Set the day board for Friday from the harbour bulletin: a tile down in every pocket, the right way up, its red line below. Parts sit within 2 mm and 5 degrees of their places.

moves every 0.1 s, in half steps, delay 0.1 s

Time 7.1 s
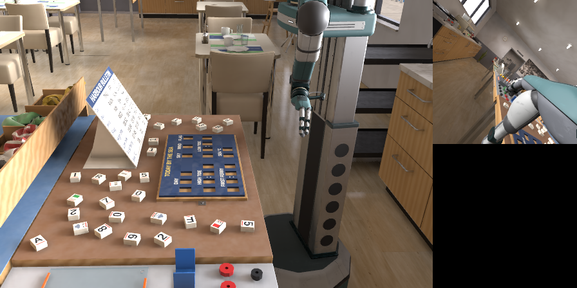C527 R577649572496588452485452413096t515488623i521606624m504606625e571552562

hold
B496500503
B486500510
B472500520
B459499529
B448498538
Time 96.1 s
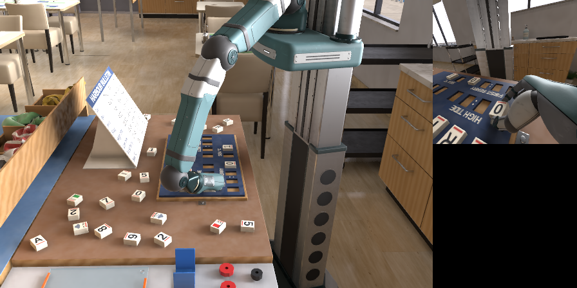C527 R497681533492570571599499512021t518520625i516569625m507544567e503571525

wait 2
Rt498503500i500498500
R499506504t500500501i501500500m500499501
Rt500498500i500502500
Rt500495500i500504500
Rt498492499i499509500m500500502
Rt497492500i499511501m500500504
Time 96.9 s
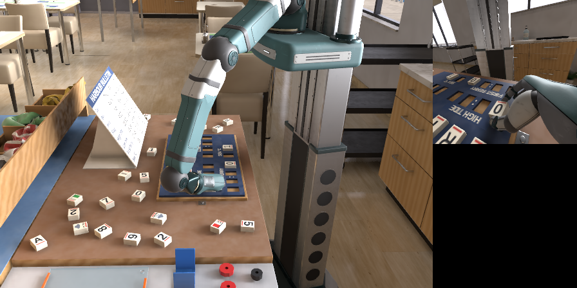C527 R497681533493570571599498512023t519519624i516570625m507544567e503571525

Rt495492500i498513501m500500505
Rt494494500i498511500m499500505
Ri498510500
Rt493495500
R500504500i498505500m500500501
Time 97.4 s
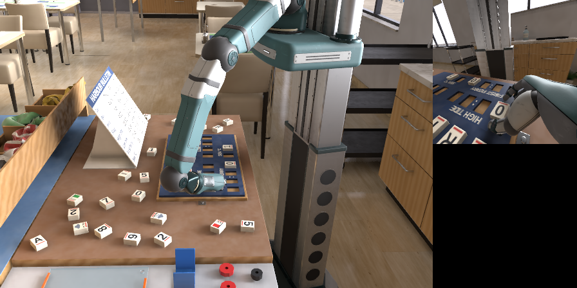C527 R497681533493570571599498512035t518513624i516582625m506543573e503571525

R500502500t494498500i499503500
R500492500t497505500i500495500m500500499
R500478500t498507500i501493500m500500497
R494462490499504510500i501493500
R487450471498512530500t500498500i500499500m500500502
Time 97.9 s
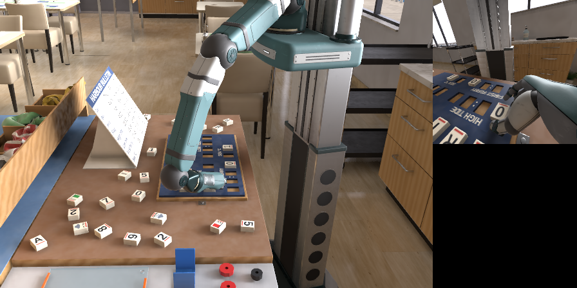C527 R497679533493570571599498512031t515515624i515580625m506543573e502568524

R478450452494524550500i500502500
R470460435490536564500
R466472428485548568500i500501500
R463480425481554567500
R461486426476560562500
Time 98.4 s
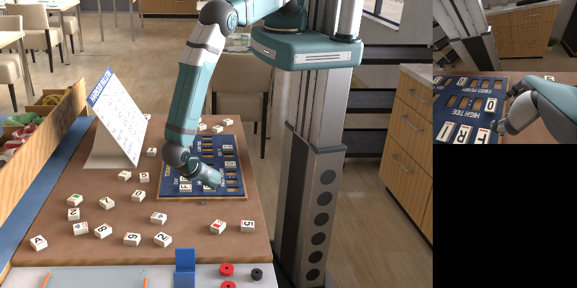C527 R490668518478568570586547481033t515514625i516580625m506543574e502541518

R458490430472562556500
R459492432467566551500
R458494434464568546500
R458498434459568540500
R458502436455568535500
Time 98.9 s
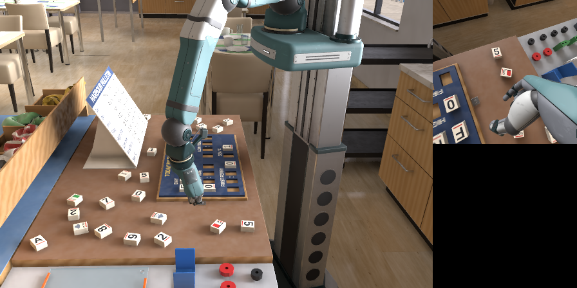C527 R480666499484577562530564429033t515514625i515580625m506543575e502529518

R460504437452570530500
R460508437447570525500
R462514437443566519500
R464524442440564514500
R470534452445554509500
